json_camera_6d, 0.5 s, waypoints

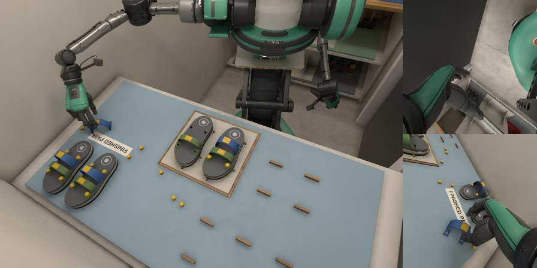R -398 -61 910, 10 57 82, 17 80 -58, 43, tips 15 18 124, 24 76 125, 7 76 125, -10 40 66, -21 39 59. L 588 -174 1208, 2 -29 96, -78 -60 -17, 96, tips 15 12 123, 21 -106 124, 4 -106 125, -13 -107 122, -28 -104 102. Base. Camera 1596, -10 -57 -81
{"right": {"position": [-0.398, -0.061, 0.910], "rotation": [0.981, -0.194, 0.016, 0.168, 0.798, -0.579], "gripper": 0.043, "thumb": [0.015, 0.018, 0.124], "index": [0.024, 0.076, 0.125], "middle": [0.007, 0.076, 0.125], "ring": [-0.010, 0.040, 0.066], "little": [-0.021, 0.039, 0.059]}, "left": {"position": [0.588, -0.174, 1.208], "rotation": [-0.628, 0.741, 0.238, -0.778, -0.604, -0.173], "gripper": 0.096, "thumb": [0.015, 0.012, 0.123], "index": [0.021, -0.106, 0.124], "middle": [0.004, -0.106, 0.125], "ring": [-0.013, -0.107, 0.122], "little": [-0.028, -0.104, 0.102]}, "base": [0.000, 0.000, 0.000]}

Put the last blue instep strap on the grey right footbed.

{"right": {"position": [-0.400, -0.051, 0.928], "rotation": [0.981, -0.194, 0.016, 0.168, 0.798, -0.579], "gripper": 0.032, "thumb": [0.015, 0.022, 0.124], "index": [0.024, 0.072, 0.125], "middle": [0.006, 0.072, 0.125], "ring": [-0.010, 0.041, 0.065], "little": [-0.021, 0.040, 0.059]}, "left": {"position": [0.589, -0.173, 1.208], "rotation": [-0.629, 0.740, 0.239, -0.778, -0.605, -0.172], "gripper": 0.096, "thumb": [0.015, 0.012, 0.123], "index": [0.021, -0.106, 0.124], "middle": [0.004, -0.106, 0.125], "ring": [-0.013, -0.107, 0.122], "little": [-0.028, -0.104, 0.102]}, "base": [0.000, 0.000, 0.000]}
